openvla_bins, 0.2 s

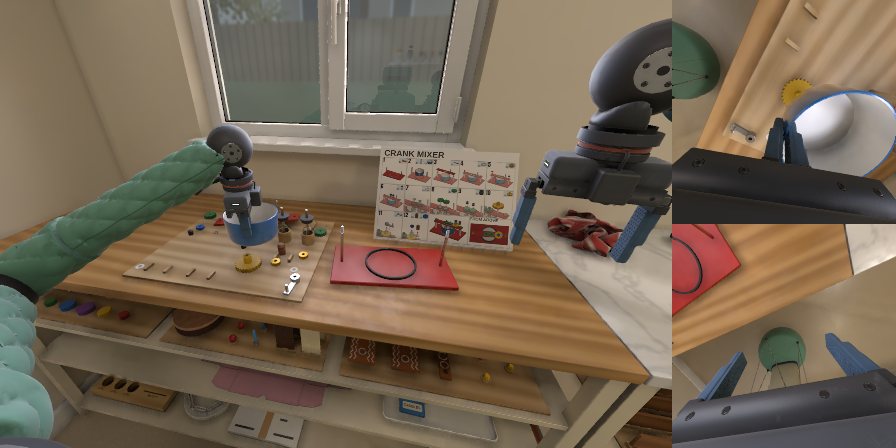R 323 26 372, 0 88 47, 93 17 -33, 110. L -217 19 652, -1 84 54, -14 -54 83, 5. Base. Camera 462, 0 -88 -48

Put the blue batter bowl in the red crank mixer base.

127 128 127 128 128 128 255 154 121 121 128 128 128 1 128 128 128
